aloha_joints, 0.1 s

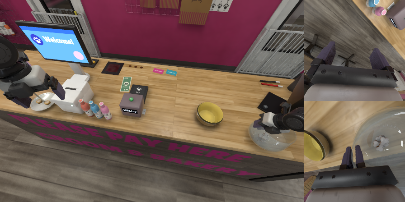R joints 50 107 -82 110 85 -39 53, 312 -618 107, 32 -3 -95, -68 -70 -21, 10. L joints 88 36 -63 85 86 -115 48, 581 230 357, 0 0 -100, 0 -100 0, 94. Torso joints 354. Camera 230 -24 675, 56 -19 -80, -32 -95 0
[1.530, 0.622, -1.102, 1.489, 1.496, -2.012, 0.843, 1.00, 0.870, 1.870, -1.436, 1.927, 1.488, -0.672, 0.929, 0.11, 0.354]

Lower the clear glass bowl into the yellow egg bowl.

[1.530, 0.622, -1.102, 1.489, 1.496, -2.012, 0.843, 1.00, 0.870, 1.870, -1.435, 1.927, 1.486, -0.674, 0.931, 0.00, 0.354]
